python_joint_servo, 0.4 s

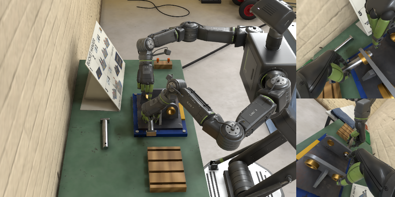R joints 90 13 -82 58 114 -71 -49, 559 27 963, -1 1 -100, -2 100 1, 52, tips 15 -1 125, 15 90 126, 6 44 73, -10 40 65, -21 40 59. L joints 76 45 -69 102 55 -81 55, 556 192 935, -5 -4 -100, -100 -2 5, 9, tips 15 -31 124, 15 -65 125, 7 -45 62, -10 -43 56, -22 -42 51. Torso joints 367. Base. Camera 646 1501 2072, -4 -79 -61, -100 3 3
right.servo_j([1.571, 0.227, -1.436, 1.014, 1.987, -1.240, -0.858])
right.gripper.move(0.052)
right.move_thumb(0.015, -0.001, 0.125)
right.move_index(0.015, 0.090, 0.126)
right.move_middle(0.006, 0.044, 0.073)
right.move_ring(-0.010, 0.040, 0.065)
right.move_little(-0.021, 0.040, 0.059)
left.servo_j([1.322, 0.786, -1.196, 1.778, 0.963, -1.416, 0.957])
left.gripper.move(0.009)
left.move_thumb(0.015, -0.031, 0.124)
left.move_index(0.015, -0.065, 0.125)
left.move_middle(0.007, -0.045, 0.062)
left.move_ring(-0.010, -0.043, 0.056)
left.move_little(-0.022, -0.042, 0.051)
torso.move(0.367)
base.move(0.000, 0.000, 0.000)

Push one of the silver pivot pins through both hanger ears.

right.servo_j([1.569, 0.246, -1.432, 1.030, 1.987, -1.245, -0.860])
right.gripper.move(0.043)
right.move_thumb(0.015, 0.007, 0.125)
right.move_index(0.015, 0.084, 0.126)
right.move_middle(0.006, 0.044, 0.070)
right.move_ring(-0.010, 0.041, 0.063)
right.move_little(-0.021, 0.040, 0.057)
left.servo_j([1.341, 0.750, -1.215, 1.781, 0.956, -1.434, 0.994])
left.gripper.move(0.000)
left.move_thumb(0.016, -0.051, 0.117)
left.move_index(0.018, -0.046, 0.118)
left.move_little(-0.022, -0.041, 0.051)
